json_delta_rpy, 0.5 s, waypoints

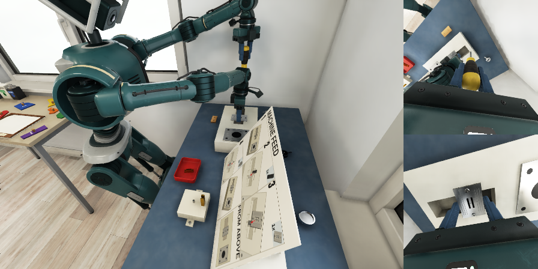R 549 54 70, 0 0 -100, -34 -94 0, 55. L 590 161 321, 0 1 -100, 94 34 0, 29. Base. Camera 316 -705 577, 4 79 -62, 99 -10 -7

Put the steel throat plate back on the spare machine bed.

{"right": {"position": {"x": 0.0, "y": 0.0, "z": -3.0}, "rotation": {"roll": 0.1, "pitch": 0.0, "yaw": 0.0}, "grip": 0.60}, "left": {"position": {"x": 0.1, "y": 0.2, "z": 0.2}, "grip": 0.00}}
